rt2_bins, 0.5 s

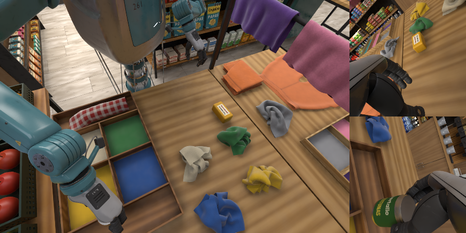R 477 -616 894, -2 -34 -94, 100 -5 0, 45, tips 15 14 124, 21 76 125, 4 73 125. L 349 74 873, 0 0 -100, -99 13 0, 49, tips 15 -15 124, 21 -79 125, 4 -79 125. Base. Camera 605 -533 1379, -26 47 -85, 84 54 4

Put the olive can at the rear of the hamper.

0 123 92 113 129 128 116 175 128 128 128 128 128 128 128 128 128 128 128 128 128 128 128 124 128 128 128 128 128 128 128 128 128 128 128 128
